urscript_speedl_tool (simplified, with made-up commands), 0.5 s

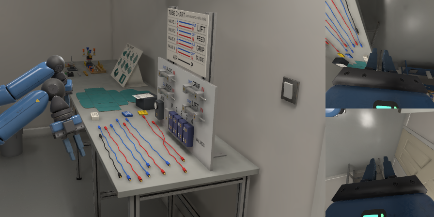R -268 534 1135, 35 91 -24, 84 -19 50, 24. L -438 534 1672, 3 92 40, -99 7 -10, 19. Base. Camera 734, 1 31 95, 100 -2 0

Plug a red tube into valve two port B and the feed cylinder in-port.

right: speedl(in_tool([0.000, 0.000, 0.000, 0.00, 0.00, 0.00]), a=5)
right: rq_move(190)
left: speedl(in_tool([0.000, 0.000, 0.000, 0.00, 0.00, 0.00]), a=5)
left: rq_move(205)
set_base([0.156, 0.082, -0.122])
